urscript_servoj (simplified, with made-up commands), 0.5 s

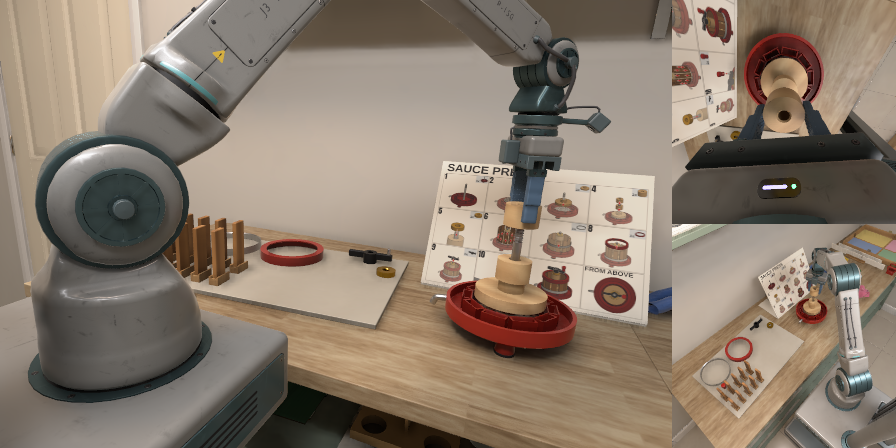R joints 31 36 -11 81 7 64 29, 516 -363 216, 0 0 -100, -95 -30 0, 53. Torso joints 580. Base. Camera -193 -337 344, 89 38 -24, 41 -91 4
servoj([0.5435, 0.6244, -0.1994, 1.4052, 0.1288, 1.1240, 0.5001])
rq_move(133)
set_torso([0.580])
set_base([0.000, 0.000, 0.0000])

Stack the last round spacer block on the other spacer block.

servoj([0.5438, 0.6299, -0.1988, 1.4146, 0.1304, 1.1095, 0.4986])
rq_move(155)
set_base([0.000, 0.000, -0.0004])
